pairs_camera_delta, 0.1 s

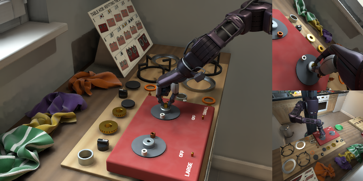R 93 38 944, -1 87 49, -98 -11 18, 2, tips 11 29 105, 14 50 105, 5 38 58, -8 35 52, -18 34 48. Base. Camera 586, 0 -87 -49

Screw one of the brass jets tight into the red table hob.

position x=+0 y=+0 z=+0 grip=+4 thumb thumb_x=+2 thumb_y=-4 thumb_z=+0 index index_x=-1 index_y=+5 index_z=+0 middle middle_x=+0 middle_y=+0 middle_z=+0 ring ring_x=+0 ring_y=+0 ring_z=+0 little little_x=+0 little_y=+0 little_z=+0 | base forward=+0 left=+0 turn_left=+0.0
